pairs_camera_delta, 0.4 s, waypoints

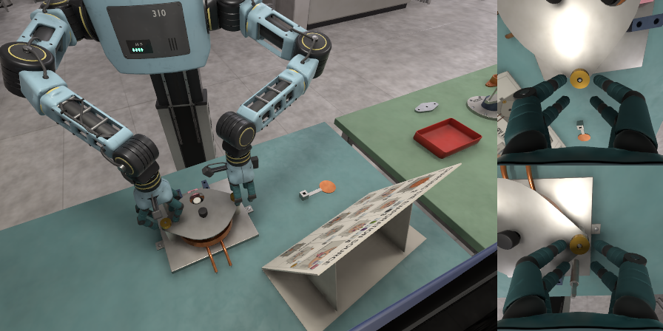R -223 132 723, 3 69 72, -91 31 -26, 37, tips 19 -27 131, 19 27 131, -19 24 131, -19 -24 131. L -20 76 767, 4 69 72, -27 -69 68, 37, tips 18 26 131, 19 -26 131, -19 -24 130, -19 24 130. Base. Camera 1555, -3 -69 -72

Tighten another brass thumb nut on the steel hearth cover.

R: position x=-11 y=+12 z=-10 rotation rx=-1.8 ry=-41.1 rz=-42.9 grip=-1 thumb thumb_x=+0 thumb_y=+0 thumb_z=+0 index index_x=+0 index_y=+0 index_z=+0 middle middle_x=+0 middle_y=+2 middle_z=+0 ring ring_x=+0 ring_y=-1 ring_z=+0 | L: position x=-14 y=-9 z=+9 rotation rx=-1.9 ry=-44.0 rz=-45.9 grip=-1 thumb thumb_x=+0 thumb_y=+0 thumb_z=+0 index index_x=+0 index_y=+0 index_z=+0 middle middle_x=+0 middle_y=-1 middle_z=+0 ring ring_x=+0 ring_y=+2 ring_z=+0 | base forward=+0 left=+0 turn_left=+0.0
